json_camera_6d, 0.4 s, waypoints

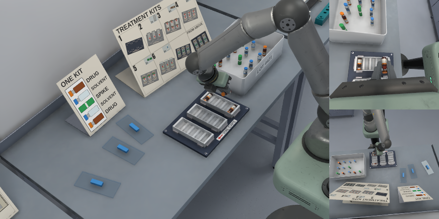R 222 -73 1701, 52 36 78, 78 18 -60, 15. Camera 1312, -6 -69 -72
{"arm": {"position": [0.222, -0.073, 1.701], "rotation": [0.357, -0.916, 0.184, 0.777, 0.182, -0.602], "gripper": 0.015}}

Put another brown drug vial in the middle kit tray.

{"arm": {"position": [0.194, 0.003, 1.687], "rotation": [0.141, -0.987, -0.079, 0.718, 0.157, -0.678], "gripper": 0.011}}
